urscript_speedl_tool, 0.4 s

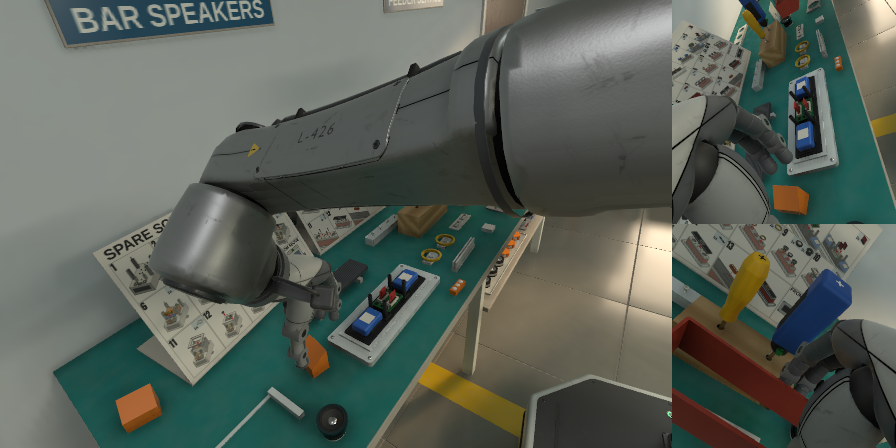R 347 410 928, 0 100 0, -74 0 67, 54, tips 13 14 134, 25 84 135, 6 85 135, -11 85 131. L -64 347 334, 0 100 0, -30 0 -95, 66, tips 12 -10 134, 26 -92 135, 7 -92 135, -11 -44 71. Base. Camera 565, -5 49 87, 99 11 0

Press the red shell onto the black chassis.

speedl(in_tool([0.192, -0.015, 0.002, -0.01, 0.00, -0.05]), a=5) # right
rq_move(158) # right
set_thumb([0.000, 0.000, 0.000]) # right
set_index([0.000, 0.000, 0.000]) # right
set_middle([0.000, 0.000, 0.000]) # right
set_ring([0.000, 0.000, 0.000]) # right
speedl(in_tool([0.000, 0.001, 0.000, 0.00, 0.00, 0.00]), a=5) # left
rq_move(92) # left
set_thumb([0.000, 0.000, 0.000]) # left
set_index([0.000, 0.000, 0.000]) # left
set_middle([0.000, 0.000, 0.000]) # left
set_ring([0.000, 0.000, 0.000]) # left
set_base([0.000, 0.000, 0.000])
